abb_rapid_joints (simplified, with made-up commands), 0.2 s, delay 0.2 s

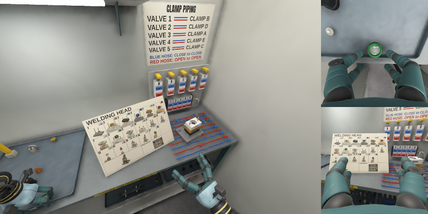R joints -38 37 -22 134 11 10 91, 356 -64 1012, 76 64 7, 64 -77 0, 112, tips 19 -66 131, 19 66 131, -19 66 131, -19 -66 131. L joints 78 129 -113 122 -102 58 -66, 170 519 886, 0 0 -100, 50 -87 0, 48, tips 19 33 131, 19 -32 131, -19 -32 131, -19 32 131. Torso joints 762. Base. Camera 135 15 1475, 77 12 -62, 16 -99 0
T_ROB_R: MoveAbsJ [-37.7,37.1,-22.3,133.6,10.8,10.0,91.4], v10, fine, tool0;
T_ROB_R: g_MoveTo 111.7;
T_ROB_R: Set_thumb [18.6,-65.9,131.1];
T_ROB_R: Set_index [18.6,65.8,131.2];
T_ROB_R: Set_middle [-18.6,65.8,131.2];
T_ROB_R: Set_ring [-18.6,-65.8,131.2];
T_ROB_L: MoveAbsJ [77.7,129.3,-113.3,122.1,-101.9,58.0,-65.6], v10, fine, tool0;
T_ROB_L: g_MoveTo 48.2;
T_ROB_L: Set_thumb [18.6,32.7,130.8];
T_ROB_L: Set_index [18.6,-31.8,130.8];
T_ROB_L: Set_middle [-18.6,-31.9,131.0];
T_ROB_L: Set_ring [-18.6,32.0,131.0];
Set_torso [762.4];
Set_base [0.0,0.0,0.0];

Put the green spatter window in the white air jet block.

T_ROB_R: Set_thumb [18.6,-65.8,131.2];
T_ROB_R: Set_index [18.6,65.7,131.2];
T_ROB_R: Set_middle [-18.6,65.7,131.2];
T_ROB_R: Set_ring [-18.6,-65.7,131.2];
T_ROB_L: MoveAbsJ [77.6,127.6,-115.7,120.8,-103.1,55.6,-64.7], v50, fine, tool0;
T_ROB_L: Set_thumb [18.6,32.9,130.8];
T_ROB_L: Set_middle [-18.6,-32.0,131.0];
Set_base [0.0,-0.1,0.0];
